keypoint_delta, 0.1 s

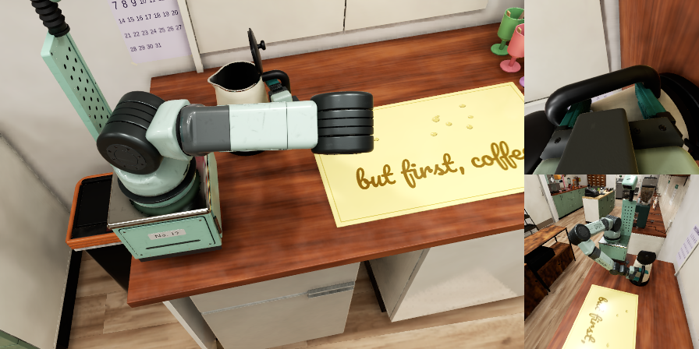R -47 787 868, -30 24 92, 11 97 -22, 81. Camera 1819, -7 80 59, 100 9 0

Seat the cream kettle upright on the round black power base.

R500507500500492502496505498
